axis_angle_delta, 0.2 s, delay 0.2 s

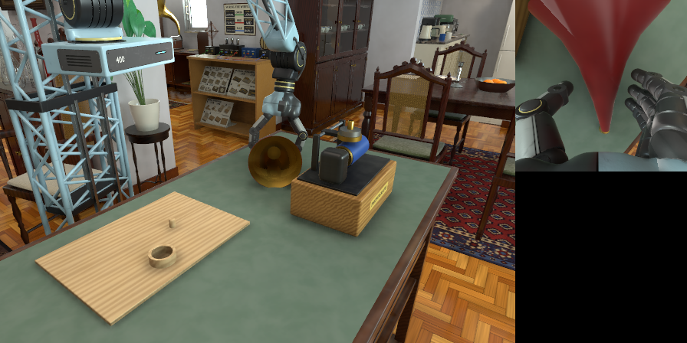R 607 66 67, -6 -22 -97, -98 -16 9, 98, tips 0 -62 176, 30 59 178, 0 60 178, -30 60 178. Base. Camera 863 -894 446, -28 87 -41, 95 31 -1

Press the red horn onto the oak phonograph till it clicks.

position: 1.3 2.1 2.2; rotation: 0.32 0.94 -0.12 17.6; gripper: 9.8; thumb: 0.0 0.0 0.0; index: 0.0 0.0 0.0; middle: 0.0 0.0 0.0; ring: 0.0 0.0 0.0
base: 0.0 0.0 0.0
